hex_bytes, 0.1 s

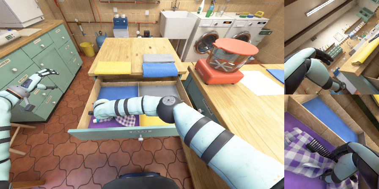R -165 555 293, -2 99 -13, 19 14 97, 43, tips 12 12 104, 18 67 105, 3 67 105. L -441 334 368, 27 64 71, -23 76 -60, 59, tips 13 -4 105, 18 -76 106, 3 -75 105. Base. Head -3 34. Camera 1241, 1 77 64, 100 -2 0

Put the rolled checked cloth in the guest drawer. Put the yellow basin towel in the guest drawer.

80080080080080080070A80080080080080080080080C80080080080080080080042B800800800800800800800800800800800800800800
